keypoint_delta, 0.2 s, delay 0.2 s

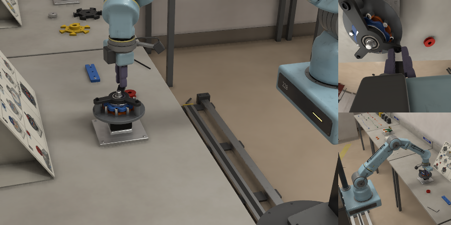R -101 627 1255, 0 100 -1, -44 0 90, 14. Base. Camera 743, 1 49 87, 100 -2 0

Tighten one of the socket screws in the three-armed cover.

R503500503515500513486499485 B500500500
